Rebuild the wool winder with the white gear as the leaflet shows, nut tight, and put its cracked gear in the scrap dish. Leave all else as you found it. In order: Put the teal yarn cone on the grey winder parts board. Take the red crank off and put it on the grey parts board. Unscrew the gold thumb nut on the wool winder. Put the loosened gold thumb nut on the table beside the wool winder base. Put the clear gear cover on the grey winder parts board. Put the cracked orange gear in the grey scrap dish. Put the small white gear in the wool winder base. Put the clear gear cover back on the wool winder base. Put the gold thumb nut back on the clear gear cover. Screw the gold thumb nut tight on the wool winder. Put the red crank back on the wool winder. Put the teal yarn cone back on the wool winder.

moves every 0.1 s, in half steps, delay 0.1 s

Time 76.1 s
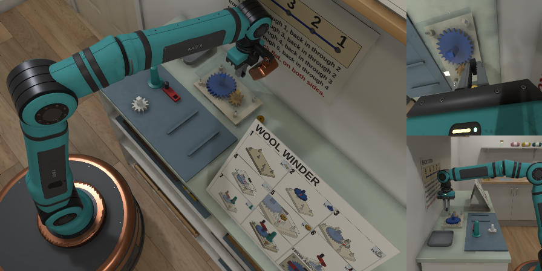C564 R539727423500600500575500566012

R443486428
R425512407
R419524402
R419536399499498501500
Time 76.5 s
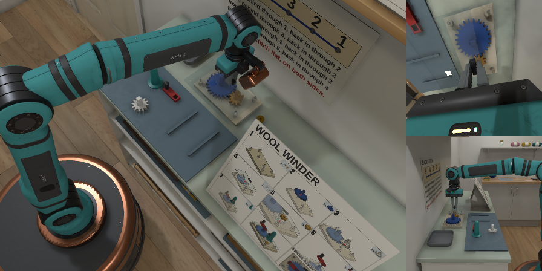C564 R527726409500600501575499566012

R422544401
R423550402
R429552409
R448552432
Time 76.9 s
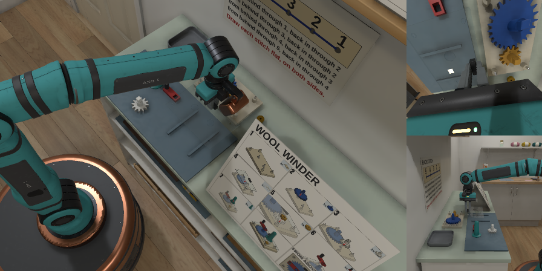C564 R513735391500600501574500567012

R470550462
R488540486
R494528495
R497514497
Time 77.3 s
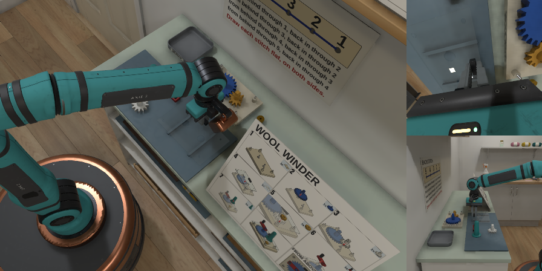C564 R509744386500600500574500567012

R499504499
hold
hold
R497500500500500500518
hold
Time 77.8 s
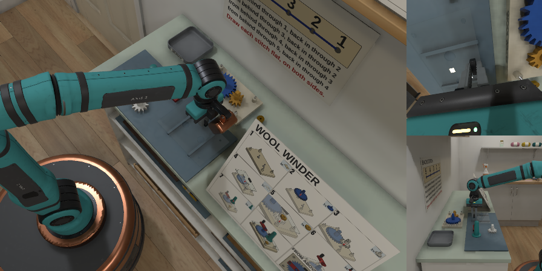C564 R509744386500600500574500567023

hold
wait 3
R501478501
R506460505500500500505
R527446521
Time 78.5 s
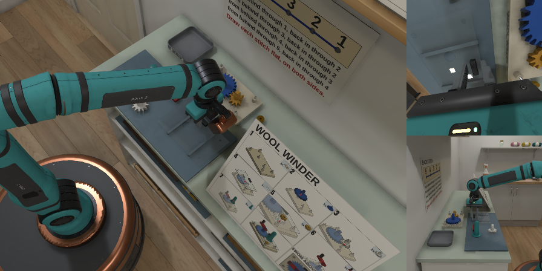C564 R510743386500600500574500567030

R549446538500500500497
R573452560
R587454573
R596456581
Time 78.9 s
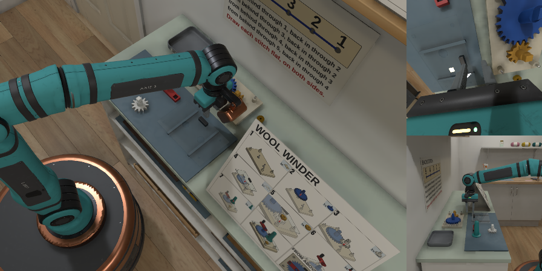C564 R519734394500600500574500567032

R595462577
R574484561501502499500
R549504541
R522510520
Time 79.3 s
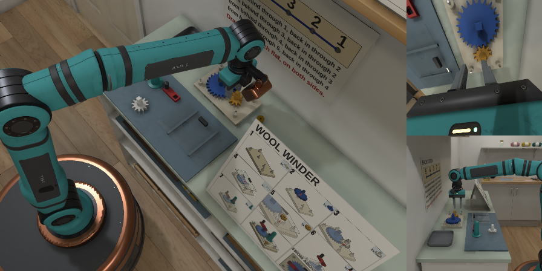C564 R535729407500600499575501566032

hold
hold
hold
R501512499
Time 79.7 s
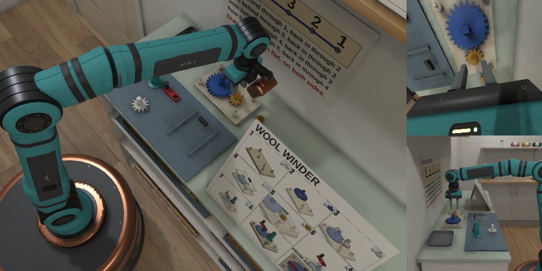C564 R537730409500600500575500566032

R501524499
R501534499
R499530499
R499520499
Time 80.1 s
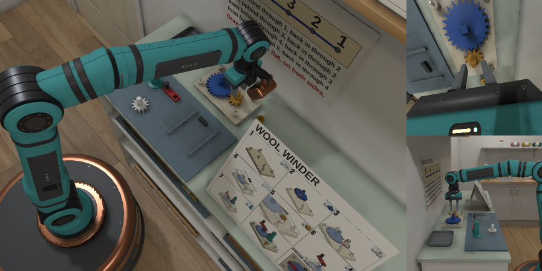C564 R537735409500600500575500566032

hold
hold
R499496499500500500468
hold
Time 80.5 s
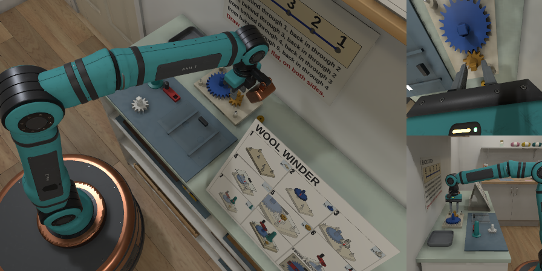C564 R537737409500600500575500566032

hold
hold
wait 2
R499480499
R497460500
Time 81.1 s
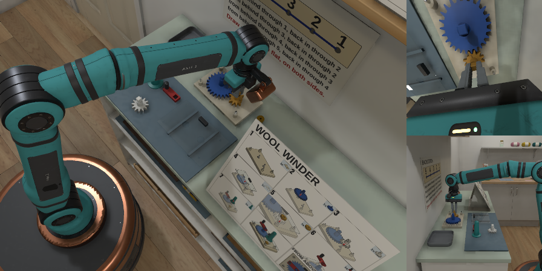C564 R537737409500600500575500566012

R497438500
R496430502
R485428516
R473432537
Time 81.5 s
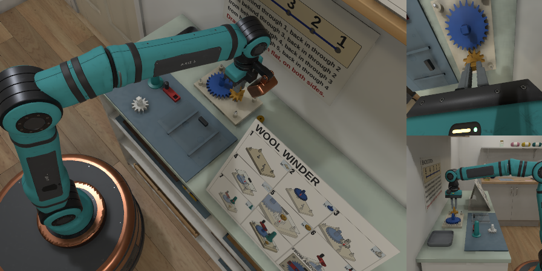C564 R537726409500600500575500566012

R452450570
R434470593
R425490610
R421500614
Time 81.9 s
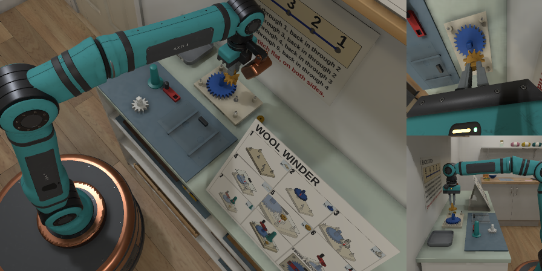C564 R530719420500600500575500566012

R422514612
R422524613
R422530610
R423530611
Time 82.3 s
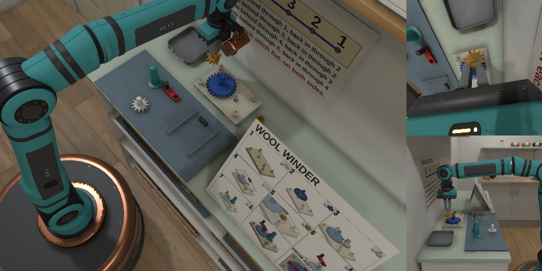C564 R514721443500600499575500566012

R425532610
R429532605
R444536581
R463536550
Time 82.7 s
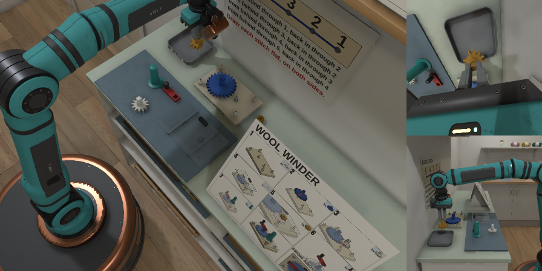C564 R501727463500600499575500566012

R484526521
R495512506
hold
hold
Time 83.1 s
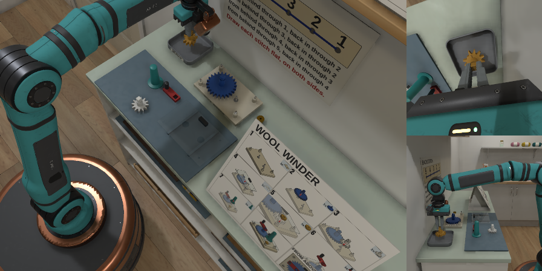C564 R498732468500600500575500566012

R499512499
R497526497
R497536497
R497534497
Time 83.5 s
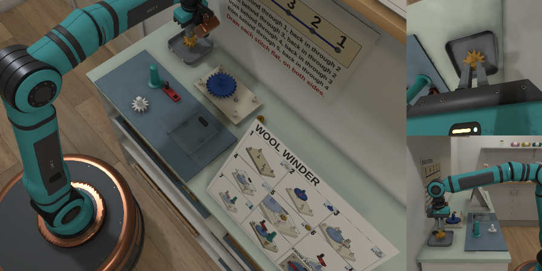C564 R498736468500600500575500566012

R499528499
R499520499
hold
R500502497
